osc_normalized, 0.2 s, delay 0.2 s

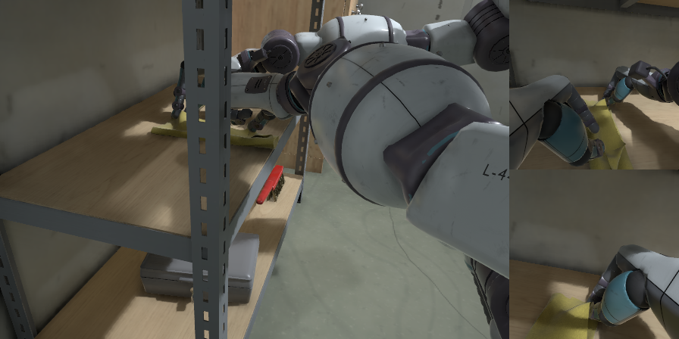R 727 -227 475, 40 37 -83, 91 -16 37, 0, tips 19 48 154, 26 63 155, 9 56 79. L 560 -154 502, 27 -59 -76, -96 -13 -24, 4, tips 22 -39 153, 24 -73 155, 9 -55 92. Camera 359 517 757, 22 -86 -45, -96 -27 4

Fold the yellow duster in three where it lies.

[0.000, 0.000, 0.000, 0.000, 0.000, 0.000, 1.00, 0.000, 0.000, 0.000, 0.000, 0.000, 0.000, 0.000, 0.000, 0.000, -0.002, 0.000, -0.048, 0.000, 0.000, 0.000, 0.99, -0.005, -0.020, 0.000, -0.003, 0.010, 0.000, 0.000, 0.000, 0.000]
